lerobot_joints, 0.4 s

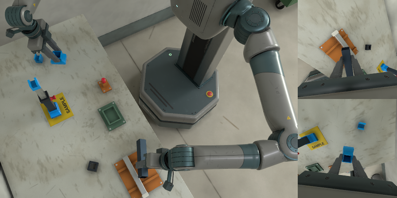R joints 83 41 -78 82 -82 99 -98, 641 -263 888, -20 16 -97, -64 -77 1, 39. L joints 76 63 -81 103 87 -61 87, 652 338 847, 31 -33 -89, 68 -58 45, 30. Torso joints 632. Base. Camera 792 447 1914, -29 -27 -92, -76 65 6
{"right_j1.pos": 82.6, "right_j2.pos": 41.1, "right_j3.pos": -78.3, "right_j4.pos": 82.3, "right_j5.pos": -81.8, "right_j6.pos": 98.7, "right_j7.pos": -97.9, "right_grip.pos": 31, "left_j1.pos": 76.1, "left_j2.pos": 63.5, "left_j3.pos": -81.5, "left_j4.pos": 102.6, "left_j5.pos": 87.1, "left_j6.pos": -60.5, "left_j7.pos": 86.6, "left_grip.pos": 23, "t1.pos": 631.6, "forward.pos": 0.0, "left.pos": 0.0, "turn_left.pos": 0.0}

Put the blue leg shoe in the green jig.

{"right_j1.pos": 81.4, "right_j2.pos": 35.2, "right_j3.pos": -78.7, "right_j4.pos": 90.4, "right_j5.pos": -83.7, "right_j6.pos": 90.3, "right_j7.pos": -65.5, "right_grip.pos": 23, "left_j1.pos": 71.8, "left_j2.pos": 66.9, "left_j3.pos": -78.8, "left_j4.pos": 106.2, "left_j5.pos": 88.8, "left_j6.pos": -48.5, "left_j7.pos": 68.5, "left_grip.pos": 15, "t1.pos": 629.4, "forward.pos": 0.0, "left.pos": 0.0, "turn_left.pos": 0.0}
